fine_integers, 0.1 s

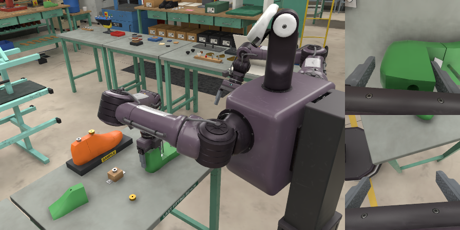R 491 -306 158, 0 50 -87, 100 0 0, 110. L 517 131 53, 0 0 -100, 24 -97 0, 90. Base. Camera -341 675 820, 69 -54 -48, -64 -77 -5
49087,-30628,15797,-19237,-19270,-5128,11000,51727,13131,5321,-31157,-3758,-1,9007,0,0,0

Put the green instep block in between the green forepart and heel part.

49078,-30638,15815,-19237,-19267,-5124,11000,51778,13153,8300,-31173,-3621,-4,9007,6,-20,4
